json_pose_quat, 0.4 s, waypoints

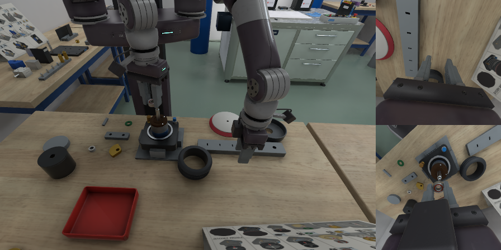R 416 -40 201, 0 0 -100, 65 76 0, 27. L 600 182 96, 0 0 -100, 93 -35 0, 36. Base. Camera 851 -71 499, -69 23 -68, 30 95 2
{"right": {"position": [0.416, -0.040, 0.201], "rotation": [0.000, 0.345, 0.939, 0.001], "gripper": 0.027}, "left": {"position": [0.600, 0.182, 0.096], "rotation": [0.000, 0.823, 0.568, 0.000], "gripper": 0.036}, "base": [0.000, 0.000, 0.000]}

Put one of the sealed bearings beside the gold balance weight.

{"right": {"position": [0.456, -0.188, 0.181], "rotation": [0.002, 0.365, 0.931, 0.000], "gripper": 0.000}, "left": {"position": [0.600, 0.181, 0.096], "rotation": [0.000, 0.823, 0.568, 0.001]}}
